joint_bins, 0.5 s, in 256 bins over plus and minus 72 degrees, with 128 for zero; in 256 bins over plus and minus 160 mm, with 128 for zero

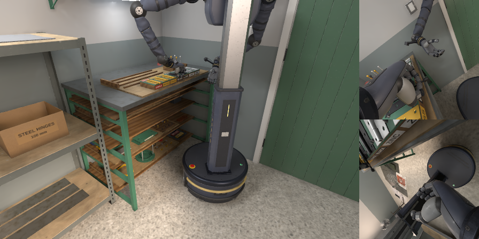R joints 30 10 -84 59 99 -77 39, 178 45 896, -97 21 8, -1 32 -95, 45, tips 15 17 124, 21 77 125, 4 77 125, -12 78 122, -27 80 109. L joints -30 72 -53 104 41 31 -11, 159 263 907, 17 -33 -93, -64 68 -35, 0, tips 18 -37 106, 19 -51 108, 7 -45 63, -10 -42 56, -22 -41 51. Torso joints 936. Base. Camera -1298 386 1314, 88 -6 -46, -6 -100 1

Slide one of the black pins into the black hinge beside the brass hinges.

128 128 128 128 128 128 128 120 128 128 128 128 128 128 128 128 128 128 128 128 128 128 128 129 129 128 128 127 128 130 0 128 135 133 126 123 131 128 128 128 128 128 128 128 128 128 128 128 128 128
